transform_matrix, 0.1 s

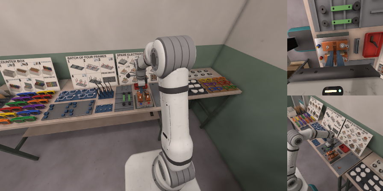R 567 60 109, -1 0 -100, 100 -2 -1, 9. Base. Camera 4 136 616, 70 -12 -70, -17 -99 0
matrix: 0.020 1.000 -0.005 0.567 1.000 -0.019 0.004 0.060 0.004 -0.005 -1.000 0.109; gripper: 0.009
base: 0.000 0.000 0.000

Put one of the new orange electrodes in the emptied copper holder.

matrix: 0.021 1.000 -0.005 0.567 1.000 -0.021 0.004 0.061 0.004 -0.005 -1.000 0.106; gripper: 0.006
